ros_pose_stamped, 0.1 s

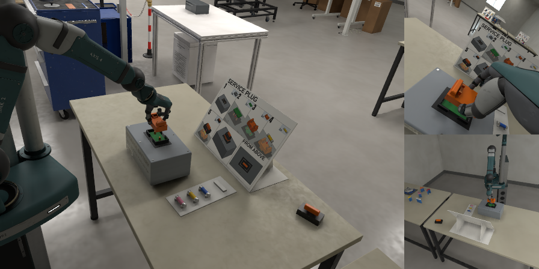R 77 560 192, -20 7 -98, 33 94 0, 25, tips 15 18 124, 16 72 125, 6 44 63. Base. Camera 832 -169 816, -51 67 -54, 76 65 9
pose: {position: {x: 0.0766, y: 0.5598, z: 0.1919}, orientation: {x: -0.168, y: -0.980, z: -0.016, w: 0.103}}
gripper: {position: 0.0250}
thumb: {thumb_x: 0.0153, thumb_y: 0.0183, thumb_z: 0.1242}
index: {index_x: 0.0156, index_y: 0.0722, index_z: 0.1254}
middle: {middle_x: 0.0064, middle_y: 0.0444, middle_z: 0.0633}
base: {forward: 0.0000, left: 0.0000, turn_left: 0.000}

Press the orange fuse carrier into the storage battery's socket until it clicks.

pose: {position: {x: 0.0756, y: 0.5597, z: 0.1923}, orientation: {x: -0.168, y: -0.980, z: -0.017, w: 0.102}}
gripper: {position: 0.0100}
thumb: {thumb_x: 0.0158, thumb_y: 0.0293, thumb_z: 0.1226}
index: {index_x: 0.0167, index_y: 0.0612, index_z: 0.1233}
middle: {middle_x: 0.0064, middle_y: 0.0445, middle_z: 0.0633}
base: {forward: 0.0021, left: 0.0000, turn_left: 0.001}
